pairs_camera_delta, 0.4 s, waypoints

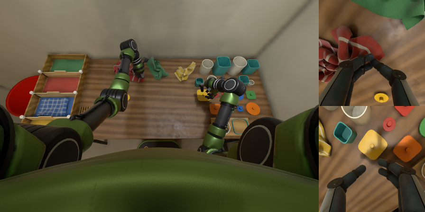R 289 -84 807, 0 22 97, 70 70 -16, 26, tips 0 -22 146, 12 21 147, -12 21 147. L -142 -219 930, -7 29 95, 68 72 -17, 0, tips 0 5 145, 12 -4 147, -12 -4 147. Base. Head 0 69. Camera 838, 0 -36 -93

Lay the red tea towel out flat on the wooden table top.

R: thumb thumb_x=+0 thumb_y=+0 thumb_z=+0 index index_x=+0 index_y=+0 index_z=+0 middle middle_x=+0 middle_y=+0 middle_z=+0 | L: position x=+0 y=-4 z=+7 rotation rx=-1.7 ry=+2.7 rz=+2.7 grip=+34 thumb thumb_x=+0 thumb_y=+25 thumb_z=+1 index index_x=+0 index_y=-25 index_z=+1 middle middle_x=+0 middle_y=-25 middle_z=+1 | base forward=+0 left=+0 turn_left=+0.0 | head pan=+0.0 tilt=-0.1
